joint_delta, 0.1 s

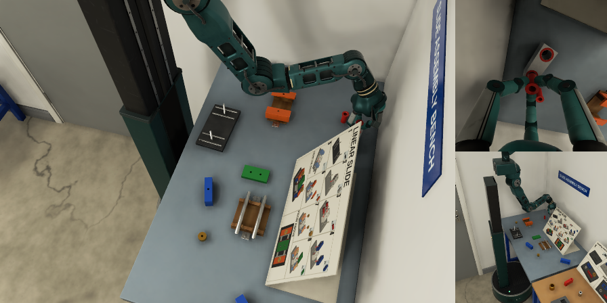R joints -23 21 83 -20 -68 -149, 535 152 88, 0 0 -100, -99 12 0, 12, tips 0 -13 152, 13 8 151, -13 8 152. Torso joints 844. Base. Camera 490 -681 1128, -25 48 -84, 92 38 -6

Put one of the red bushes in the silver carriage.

R500499489498512505488t500513492i480494489m520492488 B500500500
